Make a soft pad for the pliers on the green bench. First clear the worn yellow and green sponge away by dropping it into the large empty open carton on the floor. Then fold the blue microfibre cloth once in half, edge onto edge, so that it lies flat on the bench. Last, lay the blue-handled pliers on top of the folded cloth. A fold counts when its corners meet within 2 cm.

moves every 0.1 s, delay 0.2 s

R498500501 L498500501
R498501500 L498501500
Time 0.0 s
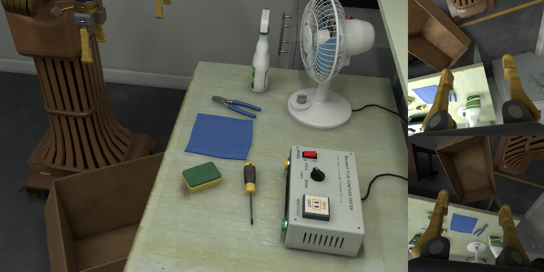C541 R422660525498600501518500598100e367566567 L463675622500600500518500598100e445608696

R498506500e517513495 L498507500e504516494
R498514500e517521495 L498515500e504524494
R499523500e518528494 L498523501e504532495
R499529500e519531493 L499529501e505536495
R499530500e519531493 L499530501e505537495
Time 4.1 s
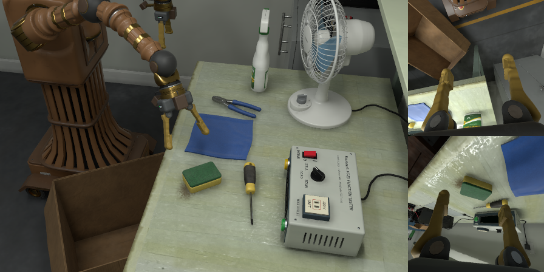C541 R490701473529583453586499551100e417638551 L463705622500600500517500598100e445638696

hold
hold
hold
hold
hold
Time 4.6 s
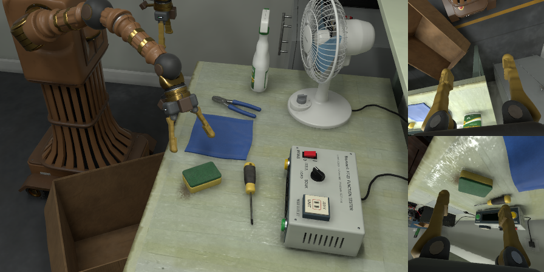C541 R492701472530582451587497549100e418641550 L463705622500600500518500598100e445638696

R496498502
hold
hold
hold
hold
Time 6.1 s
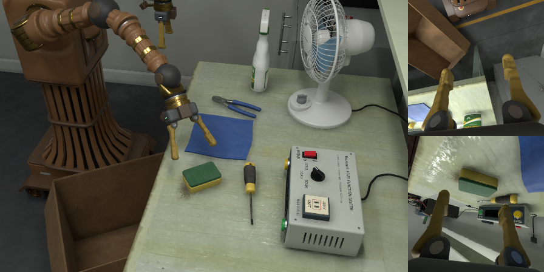C541 R494707468534569436589499546100e422644557 L463705622500600500517500598100e445638696

R503518487
R503518486
R502516488
R499510492
hold
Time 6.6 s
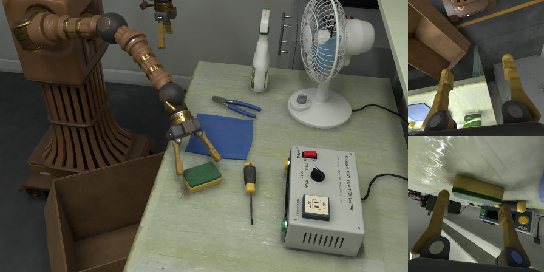C541 R497716462536561430589500545100e426657555 L463705622500600500517500598100e445638696

hold
R496498502500500500477
hold
hold
hold
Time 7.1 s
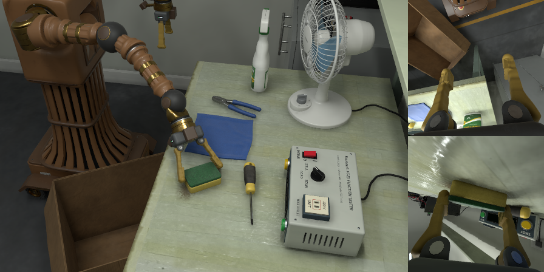C541 R498719460536561429589500545098e425661552 L463705622500600500517500598100e445638696

R495497501
R494487502
R492474503
R487461507
R481455511
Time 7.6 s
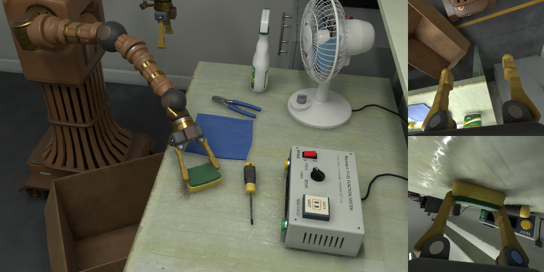C541 R498718460536561429589500545078e425660552 L463705622500600500517500598100e445638696

R477460513
R478469512
R484483507500500500500
R491492504
hold
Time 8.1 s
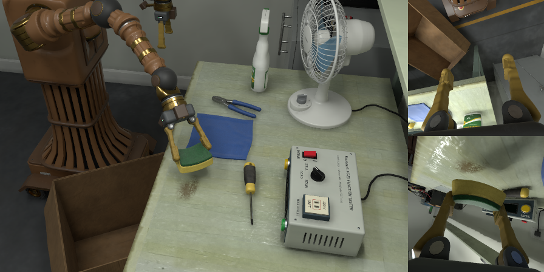C541 R491702464536561429589500545078e422642559 L463705622500600500517500598100e445638696

hold
hold
R486498506501499500500
R473499514501497501500
R459499523501495502500
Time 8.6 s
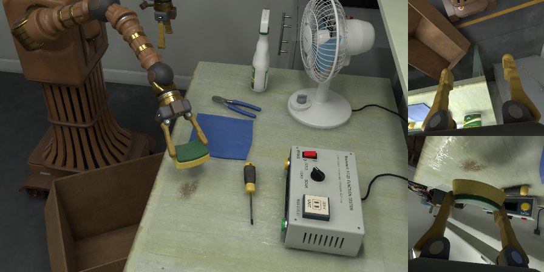C541 R490700465536561429589500545078e421640560 L463705622500600500517500598100e445638696

R451500529502494503500
R445500531502494503500
R441501533503494503500
R438503533503493503500
R438508534503493504500
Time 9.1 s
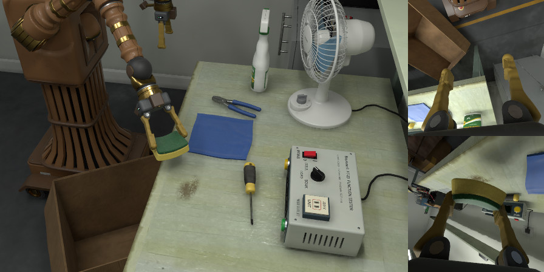C541 R473700475539563433586501552078e411623564 L463705622500600500517500598100e445638696

R442515532503492504500
R447524531503492504500
R452535527503493504500
R458545524503494503500
R466553518502494503500
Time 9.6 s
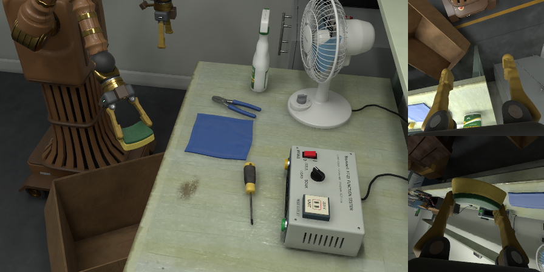C541 R448705490543568441579503561078e394608563 L463705622500600500518500598100e445638696

R474559513502495503500
R482563508502495502500
R488564506502496502500
R491564504502496502500
R491562503501496502500
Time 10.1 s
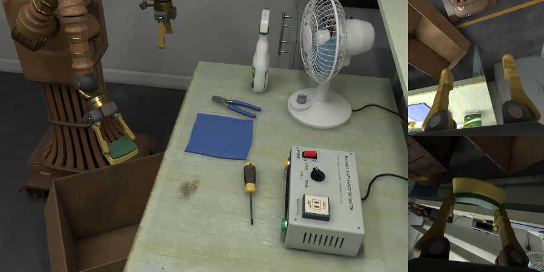C541 R435729498545571447573504568078e398617549 L463705622500600500517500598100e445638696

R491562504501496502500
R492562505501496501500
R493563505502496501500
R494563505502496501500
R494564504502496502500
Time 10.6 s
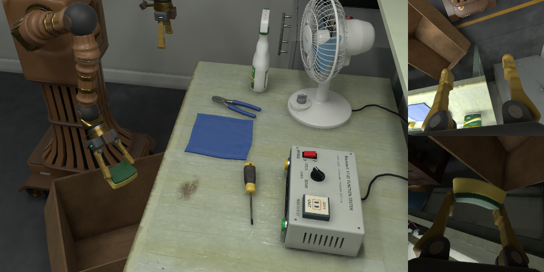C541 R432758499546574451568505573078e409642536 L463705622500600500518500598100e445638696

R494564504501496502500
R494564503501496502500
R494562504501496502500
R494554503502496501500
R495542503501497501522
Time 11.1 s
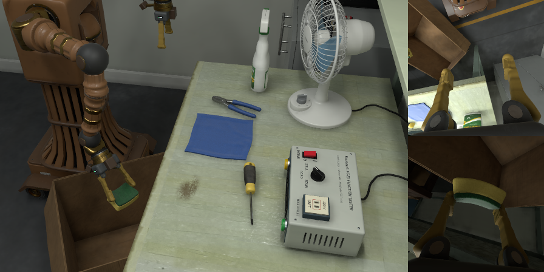C541 R430787501547576455564505577078e414670531 L463705622500600500518500598100e445638696

R496525502
hold
hold
hold
hold
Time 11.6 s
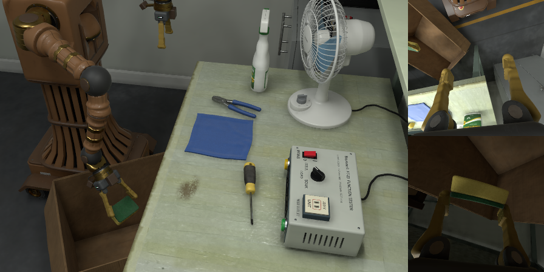C541 R428804502548577458561505579100e413687532 L463705622500600500517500598100e445638696

hold
hold
hold
hold
hold
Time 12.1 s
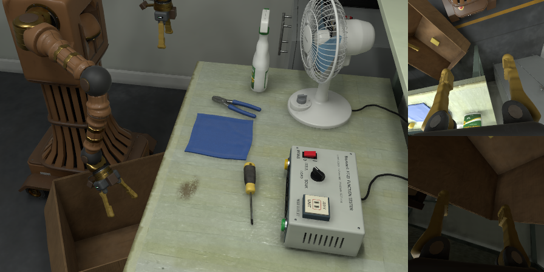C541 R428804502548577458561505579100e413687532 L463705622500600500517500598100e445638696

R501484500501498500500
R502468500501497501500
R504449500501496502500
R504439500501495502500
R503432500502495502500
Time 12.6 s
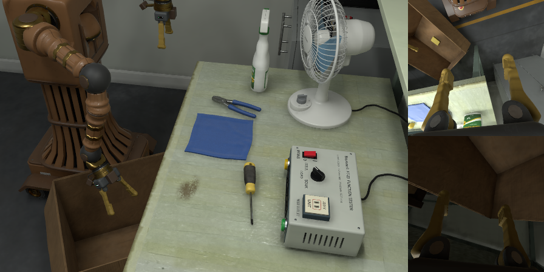C541 R429799502548578460559505580100e413682531 L463705622500600500518500598100e445638696

R502430500502495502500
R503431500502495502500
R504432500501495502500
R504433500501495503500
R504432500501495503500
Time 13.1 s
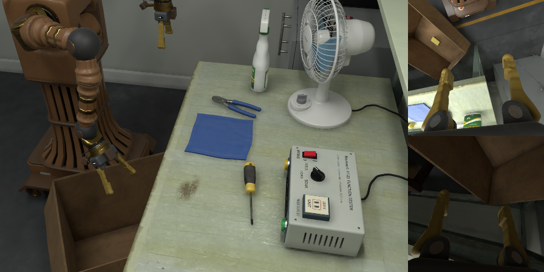C541 R431771502549580465553504585100e409651530 L463705622500600500517500598100e445638696

R505431500502495503500
R508430499502494502500
R514431500502494502500
R521434502502494503500
R532440505502493503500
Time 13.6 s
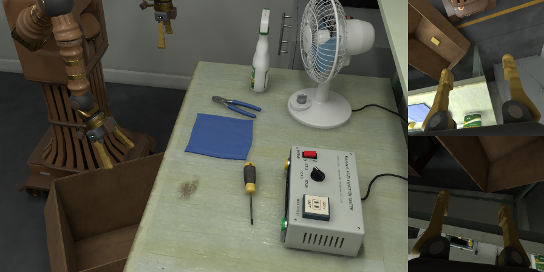C541 R434741503548583472546504589100e392622536 L463705622500600500517500598100e445638696

R542446508502493504500
R551457509502492503500
R558467509502492503500
R561479510503492503500
R563488511503493503500
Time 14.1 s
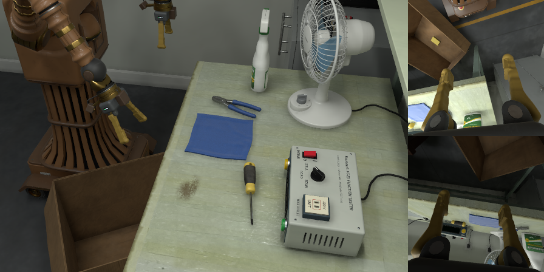C541 R449716505547586479536503593100e375611539 L463705622500600500517500598100e445638696

R563496513502493503500
R562500514502493502500
R554503512502494501500
R543505509502496501500
R525504506501497500500
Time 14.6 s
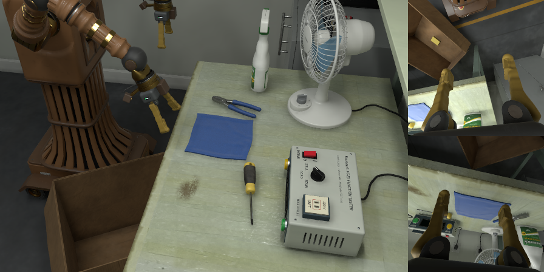C541 R478710510543589487525502597100e388620535 L463705622500600500517500598100e445638696

hold
hold
hold
hold
hold
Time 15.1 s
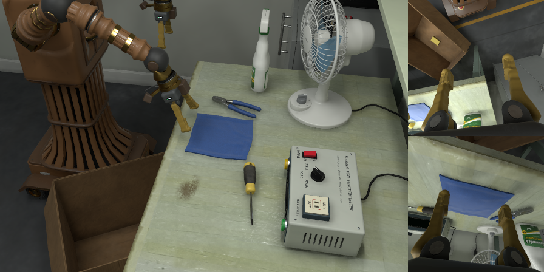C541 R490712512543590491521500598100e396627534 L463705622500600500517500598100e445638696

hold
R498499500
hold
hold
hold
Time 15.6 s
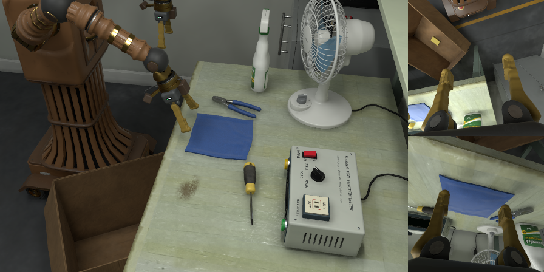C541 R490712512543590491521500598100e396627534 L463705622500600500518500598100e445638696

hold
hold
R507508499
R515517499
R517523499
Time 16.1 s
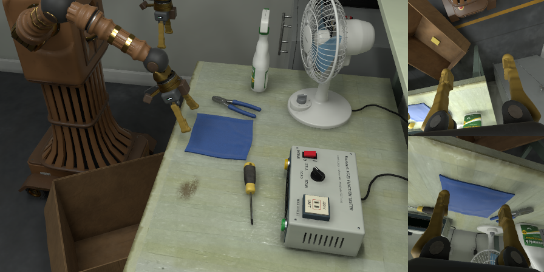C541 R490712512543590491521500598100e396627534 L463705622500600500518500598100e445638696

R513522500500500500500
R506520501
R501518502
R492512504
R484505506
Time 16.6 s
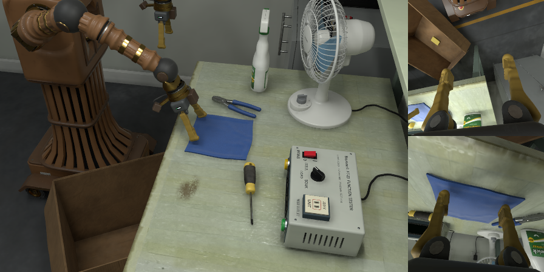C541 R496721511543590491521500598100e404635534 L463705622500600500517500598100e445638696

R477502508
R475502508
R476501508
R477499507500500501496
R483489504
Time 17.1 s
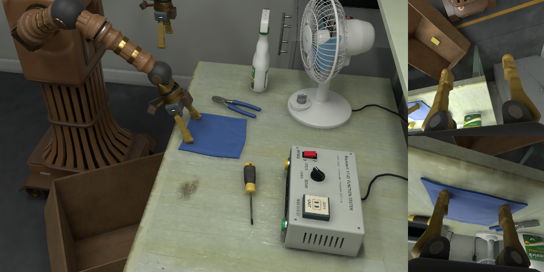C541 R491723514544590491521500598100e401632535 L463705622500600500517500598100e445638696

R489478499500500501490
R493469483500500500490
R493468467500500500460
R491473452500500500460e492522474
R489478447500500500460
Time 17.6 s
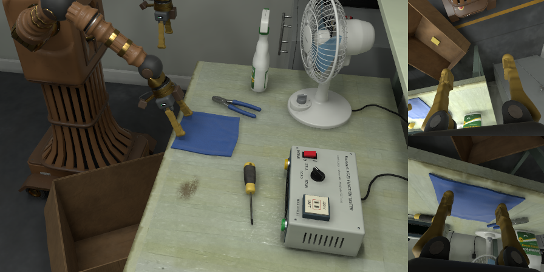C541 R485717514543590491521500598086e395626535 L463705622500600500517500598100e445638696

R489483451500500500473
R491487461
R494492477
hold
hold
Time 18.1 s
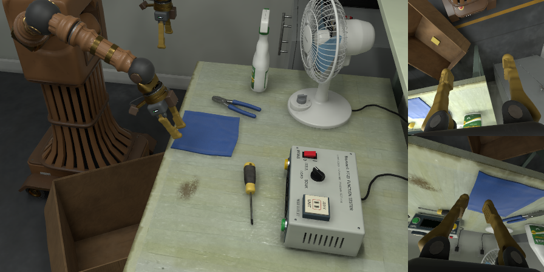C541 R481708493543590492520499598030e387632524 L463705622500600500518500598100e445638696

hold
hold
hold
R498498501
R499498501
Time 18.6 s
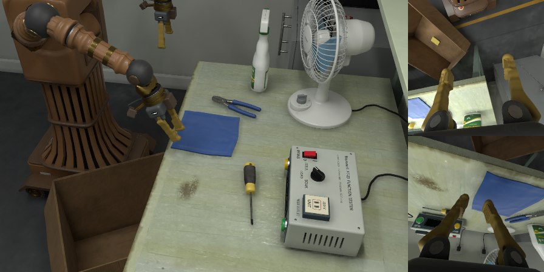C541 R481708490543590492520499598030e387633523 L463705622500600500517500598100e445638696

hold
hold
hold
hold
hold
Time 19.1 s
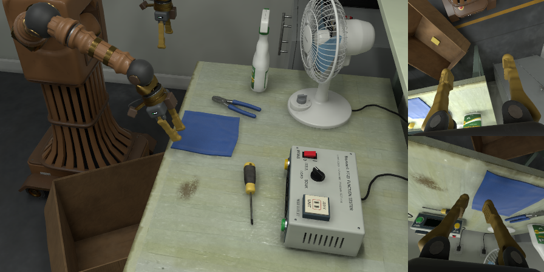C541 R481707490543590491520500598030e388633523 L463705622500600500518500598100e445638696

hold
R506504501
R516510500501500500505
R527517500502500500500
R531522500503500500503
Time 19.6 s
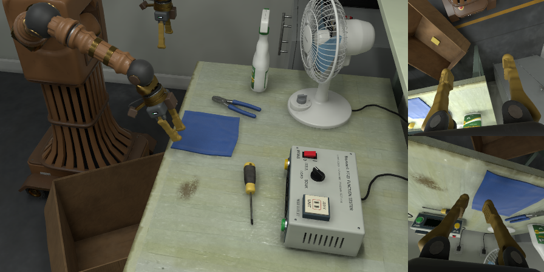C541 R482708490543590491520500598030e388634523 L463705622500600500518500598100e445638696

R528523501
R522522501502500499500
R513518501502500499500
R506515502
R500514502
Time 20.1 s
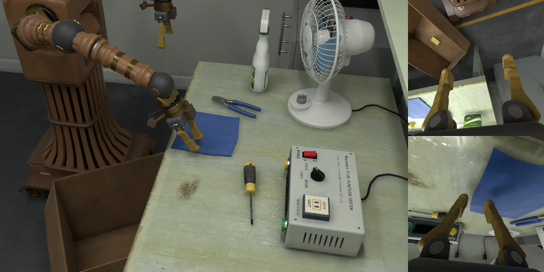C541 R495717489542591495520496598034e403648526 L463705622500600500518500598100e445638696

R497512502
R496508501499500500500
R495503501498500500491
hold
R495503501498500500484
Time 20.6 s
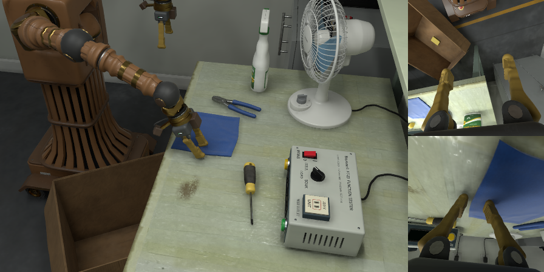C541 R498723489543590496520495598033e406654527 L463705622500600500517500598100e445638696

R495502501497500501500
R495502501497500501492
hold
R495501501498500501495
R495501501497500501500
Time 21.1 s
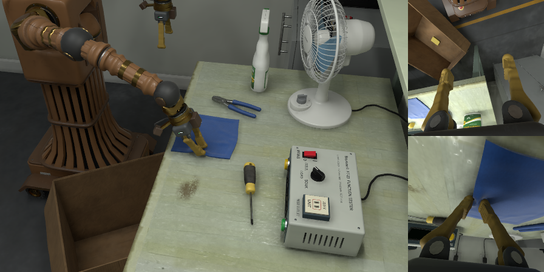C541 R498723489543590494520497598008e406653527 L463705622500600500517500598100e445638696

hold
hold
hold
hold
hold
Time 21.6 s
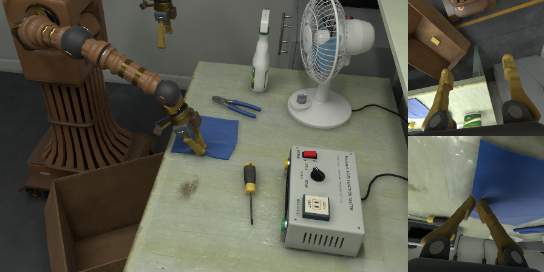C541 R498723489542590492520500598003e406652527 L463705622500600500518500598100e445638696

hold
hold
hold
hold
hold
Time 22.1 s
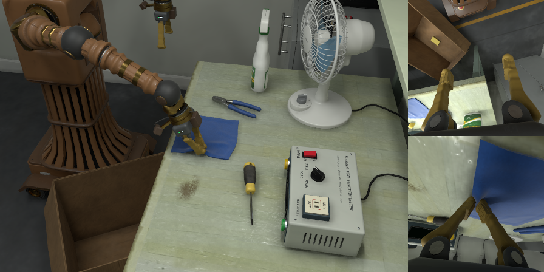C541 R498723489542590492520500598003e406652527 L463705622500600500518500598100e445638696

hold
hold
hold
hold
R495490504
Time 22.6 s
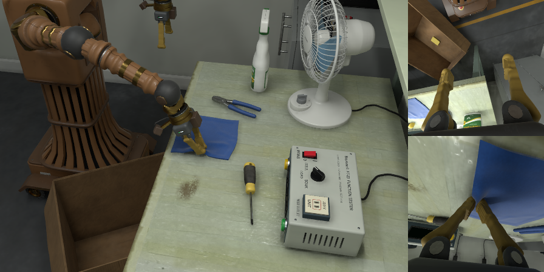C541 R498723489542590492520500598003e406652527 L463705622500600500517500598100e445638696

R496479506
R498467512496501501500
R499461518493501501500
R501461524489500502500
R502466528486500503500
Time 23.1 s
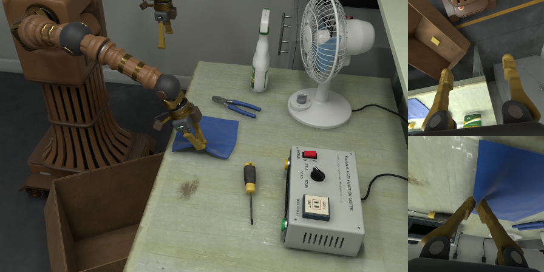C541 R498718491542590491520501598003e406648528 L463705622500600500517500598100e445638696

R504475533483500504500
R505485537481500504500
R505499537480500504500
R505512534479500504500e535508553
R504524527481500503500
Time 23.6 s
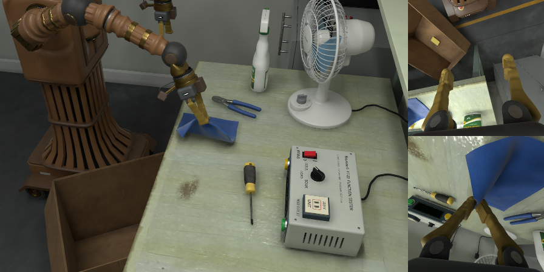C541 R501705503538588472519522596003e408632543 L463705622500600500517500598100e445638696

R503530521484500503500
R502530519487500502500
R503526520490500502500
R503518523493500501500
R503510524
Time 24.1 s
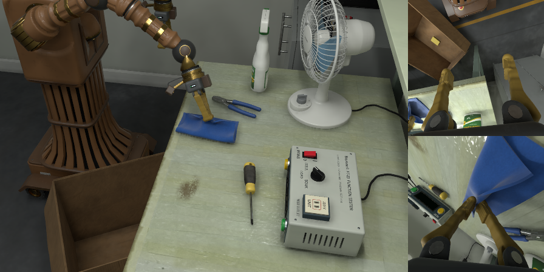C541 R503715515533579449518548586003e419632565 L463705622500600500517500598100e445638696

R502504524
R502501522
R501501516
hold
hold
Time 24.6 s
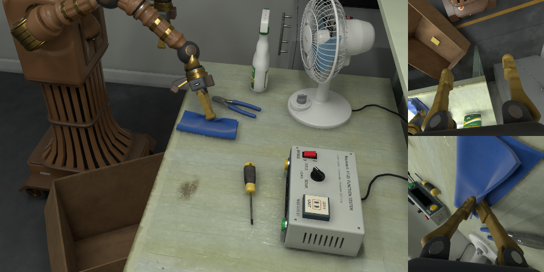C541 R506720524533576444517553583003e423636576 L463705622500600500518500598100e445638696

hold
hold
hold
R498499501500500500515
hold
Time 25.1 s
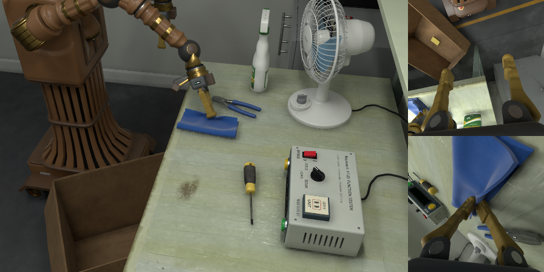C541 R506720526533576444517553583003e423636577 L463705622500600500518500598100e445638696

R498499501
hold
R499496504
R500489513
R502480520501501498509
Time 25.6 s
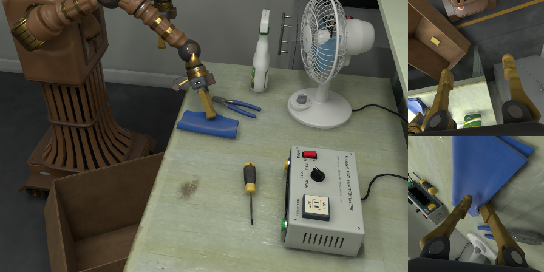C541 R506720526532576444517553583018e423636577 L463705622500600500517500598100e445638696

R502472521506503495500
R502471519511506491509
R503474517514507489500
R505481519515508489512
R508486521515508489500
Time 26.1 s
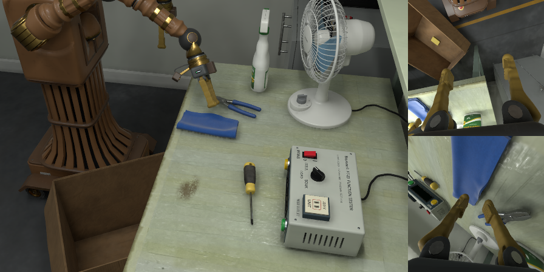C541 R508712533535578448523547585036e420631579 L463705622500600500517500598100e445638696

R510490523515508488513
R511492525515508487500
R511493527516508487510
R511493527515508488500
R508494522513507490500
